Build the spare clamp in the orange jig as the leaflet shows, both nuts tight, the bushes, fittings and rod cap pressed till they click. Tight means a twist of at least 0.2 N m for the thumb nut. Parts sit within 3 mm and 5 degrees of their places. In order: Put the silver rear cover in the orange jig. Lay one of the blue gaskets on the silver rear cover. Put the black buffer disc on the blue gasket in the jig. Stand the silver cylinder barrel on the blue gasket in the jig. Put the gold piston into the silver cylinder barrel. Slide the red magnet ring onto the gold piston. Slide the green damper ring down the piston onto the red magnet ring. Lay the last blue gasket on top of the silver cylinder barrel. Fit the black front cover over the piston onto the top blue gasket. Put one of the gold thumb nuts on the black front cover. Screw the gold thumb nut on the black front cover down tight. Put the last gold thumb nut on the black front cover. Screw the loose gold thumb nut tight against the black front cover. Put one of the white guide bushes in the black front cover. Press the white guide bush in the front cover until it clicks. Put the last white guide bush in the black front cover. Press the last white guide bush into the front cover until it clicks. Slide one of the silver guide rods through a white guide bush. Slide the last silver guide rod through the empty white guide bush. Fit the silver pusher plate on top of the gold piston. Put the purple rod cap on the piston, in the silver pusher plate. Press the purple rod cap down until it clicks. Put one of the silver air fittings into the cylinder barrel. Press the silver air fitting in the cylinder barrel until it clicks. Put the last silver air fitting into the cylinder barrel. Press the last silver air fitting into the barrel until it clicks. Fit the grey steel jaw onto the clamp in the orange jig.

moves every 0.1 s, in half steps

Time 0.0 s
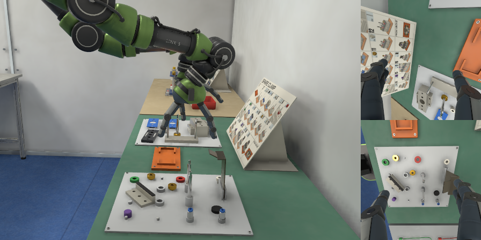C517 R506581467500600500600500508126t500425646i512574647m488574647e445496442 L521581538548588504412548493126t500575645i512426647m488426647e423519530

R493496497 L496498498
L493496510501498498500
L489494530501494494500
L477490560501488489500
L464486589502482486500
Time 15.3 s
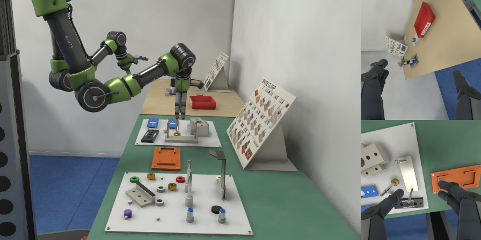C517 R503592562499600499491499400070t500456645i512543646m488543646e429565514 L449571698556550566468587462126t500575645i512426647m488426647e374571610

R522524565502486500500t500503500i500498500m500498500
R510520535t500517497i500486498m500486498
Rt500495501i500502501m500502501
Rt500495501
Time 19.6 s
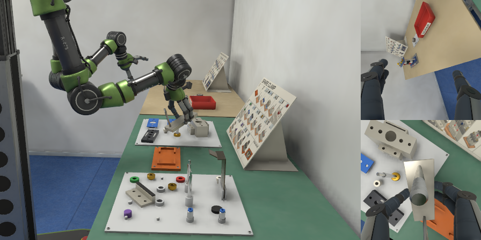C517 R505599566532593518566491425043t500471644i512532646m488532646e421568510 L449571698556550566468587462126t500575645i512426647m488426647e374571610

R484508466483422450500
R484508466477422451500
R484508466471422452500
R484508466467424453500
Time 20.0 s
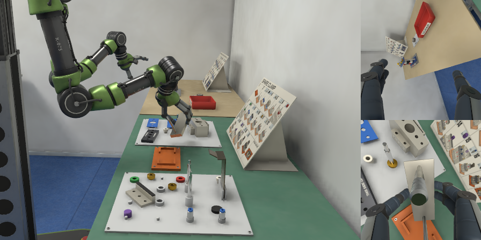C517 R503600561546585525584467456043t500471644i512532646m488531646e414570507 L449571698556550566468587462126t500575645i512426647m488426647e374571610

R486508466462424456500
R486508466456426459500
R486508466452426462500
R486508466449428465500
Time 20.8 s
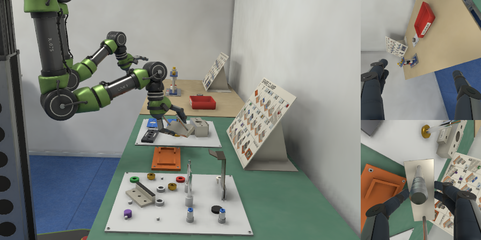C517 R499604550558576529555437555043t500471644i512532646m488531646e403571503 L449571698556550566468587462126t500575645i512426647m488426647e374571610

R486506466440430472500
R487508464438430475500
R486508466439430479500
R488506466440428483500
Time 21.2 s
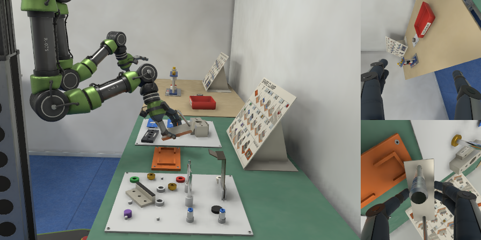C517 R497605545558577526518457588043t500471644i512532646m488531646e397571499 L449571698556550566468587462126t500575645i512426647m488426647e374571610

R488506466441428486500
R488506466440428493500
R488506466440426497500
R488504468442424503500
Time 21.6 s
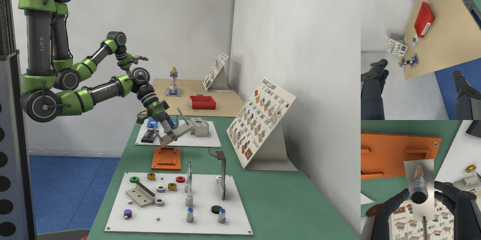C517 R496607539552583522477488597043t500471644i512532646m488532646e392570496 L449571698556550566468587462126t500575645i512426647m488426647e374571610

R490504467445424508500
R490504467448422514500
R490506467451422519500
R490504467455420522500
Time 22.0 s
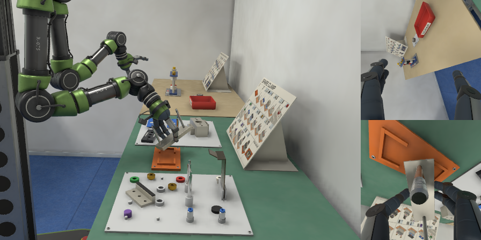C517 R494608534537592516438512577043t500471644i512532646m488532646e389570494 L449571698556550566468587462126t500575645i512426647m488426647e374571610

R492506469460418524500
R492506469464418527500
R492510469467416528500
R492514469471416532500
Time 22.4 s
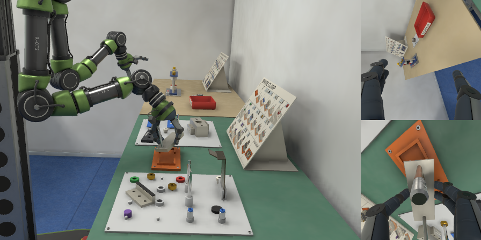C517 R492610530519598509411514544043t500471644i512532646m488532646e389570496 L449571698556550566468587462126t500575645i512426647m488426647e374571610

R493522473479426528500
R496532480486444521500
R497530486492466514500
R497520492 L498498498
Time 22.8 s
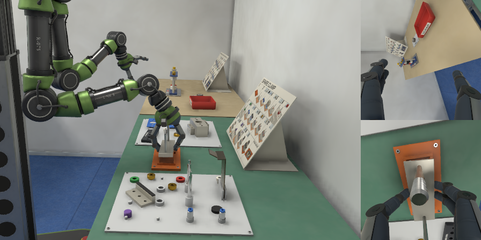C517 R491615526501600501400501504043t500471644i512532646m488532646e391570498 L449571698556550566468587462126t500575645i512426647m488426647e374571610

R497508496
Rt500534485m500468489
hold
hold
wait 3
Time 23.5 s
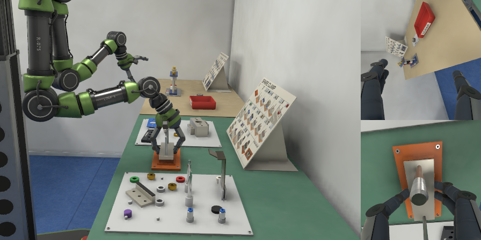C517 R491617525500600500400500501043t500471644i512532646m488531646e392570498 L449571698556550566468587462126t500575645i512426647m488426647e374571610

R500502500506498491500
R500508500511498484500
R500508498512498486500
R500504498508500490500
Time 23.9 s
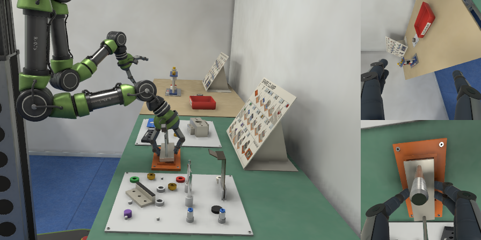C517 R491618525506600504400506500043t500471644i512532646m488531646e388570497 L449571698556550566468587462126t500575645i512426647m488426647e374571610

R499502494
R499500494500500498500
R497500496496500499500
R496500499492500499500
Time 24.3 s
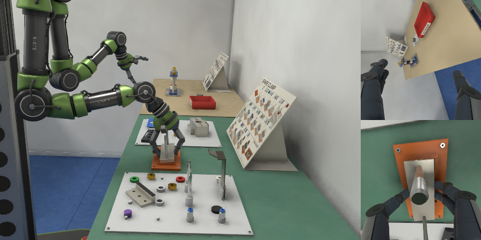C517 R492619525508600504400508500043t500471644i512532646m488531646e387570497 L449571698556550566468587462126t500575645i512426647m488426647e374571610

R494500501
R492500499496500503500
R494500501499500506500
R498500500500500510500
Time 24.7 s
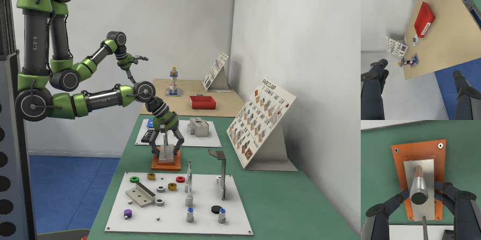C517 R491619525506600502400506500043t500471644i512531646m488531646e387570497 L449571698556550566468587462126t500575645i512426647m488426647e374571610

R500504500501500514500
R502506500501500514500
R502506500500500510500
R502504500499500506500
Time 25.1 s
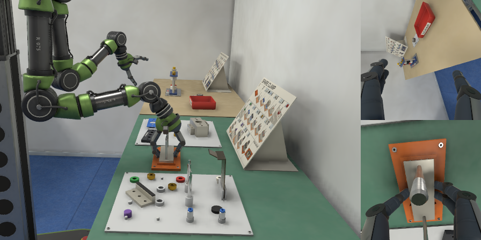C517 R491621525499600502400499500043t500471644i512532646m488531646e391570498 L449571698556550566468587462126t500575645i512426647m488426647e374571610

R500502500
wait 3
Rt500518495i500483496m500483496
Rt500499500i500499500m500499500
Rt500499500i500501500m500501500
Rt500498500i500503500m500503500
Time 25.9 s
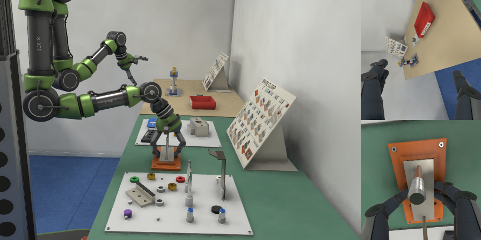C517 R491621525498600502400498500048t500469645i512533647m488533647e392571499 L449571698556550566468587462126t500575645i512426647m488426647e374571610

Rt500498500i500504500m500504500
Rt500494500i500505500m500505500
Rt500493500
Rt500495501i500502500m500502500
hold
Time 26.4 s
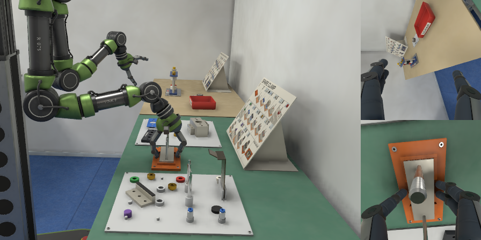C517 R491621525498600502400498500059t500462646i512538647m488538647e392571499 L449571698556550566468587462126t500575645i512426647m488426647e374571610

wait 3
R498492498
R498478498498500498500
R498466498
R498462498497500496500
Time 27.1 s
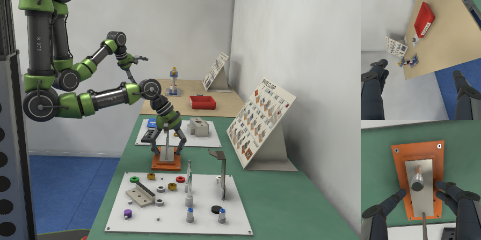C517 R491618525499600501400499500059t500462646i512538647m488538647e392571499 L449571698556550566468587462126t500575645i512426647m488426647e374571610

R498470500
R498482500
hold
hold
